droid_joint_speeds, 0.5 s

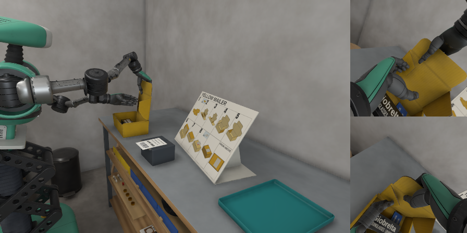R joints 104 1 -65 49 52 -87 43, 684 23 998, -11 0 -99, 99 -1 -11, 0, tips 16 39 124, 22 50 126, 5 50 125, -12 49 121, -27 48 109. L joints 53 30 -57 117 -16 -69 145, 613 15 949, 72 -65 -25, -67 -74 -1, 78, tips 15 0 124, 21 -93 125, 4 -93 125, -13 -94 122, -28 -95 107. Torso joints 172. Base. Camera 162 -1105 1224, 54 79 -29, 83 -55 4

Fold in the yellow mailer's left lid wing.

[-0.01, 0.00, 0.00, -0.01, 0.00, 0.01, 0.00, 1.00, 0.000, 0.000, 0.000, 0.000, 0.000, 0.000, 0.000, 0.000, 0.000, 0.000, 0.000, 0.000, 0.000, 0.000, 0.000, -0.09, 0.34, 0.08, 0.24, 0.19, 0.19, 0.00, 0.19, 0.000, 0.000, 0.000, 0.000, 0.000, 0.000, 0.000, 0.000, 0.000, 0.000, 0.000, 0.000, 0.000, 0.000, 0.000, 0.002, 0.000, 0.000, 0.000]
